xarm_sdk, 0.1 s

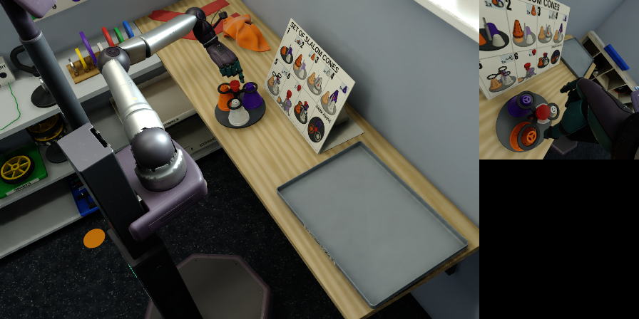R 509 298 192, 0 -1 -100, 16 -99 0, 62, tips 15 -6 124, 15 99 126, 6 44 74, -10 40 66, -21 39 60. Base. Camera -191 -992 1434, 29 58 -76, 79 -60 -16
arm.set_servo_cartesian([509.1, 298.0, 192.2, 179.8, 0.3, 9.0])
arm.set_gripper_position(549)
arm.move_thumb(15.2, -5.7, 124.3)
arm.move_index(15.0, 99.2, 125.6)
arm.move_middle(6.0, 43.5, 74.1)
arm.move_ring(-9.8, 40.1, 65.9)
arm.move_little(-21.4, 39.1, 59.8)
base.move(0.0, 0.0, 0.0)

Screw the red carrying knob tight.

arm.set_servo_cartesian([501.7, 292.5, 207.3, 179.6, -0.1, 19.8])
arm.set_gripper_position(546)
arm.move_thumb(15.3, -5.3, 124.2)
arm.move_index(15.0, 99.1, 125.6)
arm.move_middle(6.3, 43.8, 73.7)
arm.move_ring(-9.9, 40.1, 65.8)
arm.move_little(-21.0, 39.2, 59.4)
